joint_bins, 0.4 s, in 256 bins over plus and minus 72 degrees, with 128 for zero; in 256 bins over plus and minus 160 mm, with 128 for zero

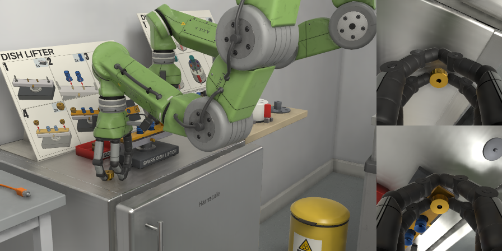R joints -9 -9 68 46 131 133 -72, 518 -130 89, 0 0 -100, -85 -53 0, 0, tips 18 -4 146, 18 7 146, -18 18 146, -18 -18 146. L joints -11 10 4 96 124 143 59, 480 120 17, 0 -1 -100, -25 97 -1, 0, tips 18 4 145, 18 -6 146, -18 -17 146, -18 17 146. Torso joints 781. Base. Camera -214 927 422, 51 -82 -27, -85 -53 1

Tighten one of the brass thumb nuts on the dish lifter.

128 128 126 132 126 131 147 1 128 128 128 128 128 128 128 128 128 128 128 128 128 128 128 128 128 128 128 0 128 128 128 128 128 128 128 128 128 128 128 128 128 128 128 128
